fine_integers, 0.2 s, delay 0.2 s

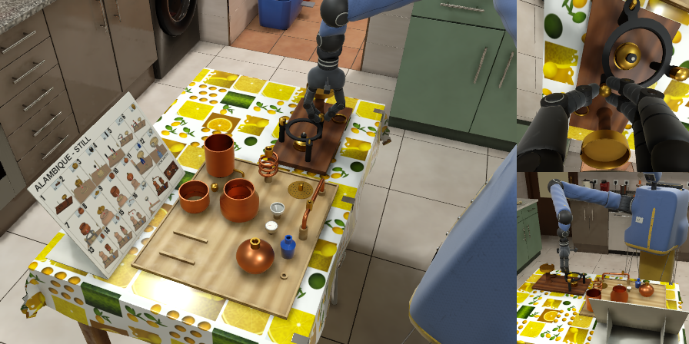R 745 -275 111, 0 0 -100, 80 60 0, 9, tips 0 -16 177, 15 15 178, -15 15 178. Base. Camera -27 792 1046, 52 -53 -67, -71 -71 0
74459,-27452,11074,14042,28093,-55,888,0,-1643,17705,1517,1455,17794,-1517,1534,17771,0,0,0

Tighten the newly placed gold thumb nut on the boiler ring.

74435,-27233,11021,20985,23401,-55,0,0,-318,17200,1517,734,17515,-1517,788,17503,-4,-1,-1
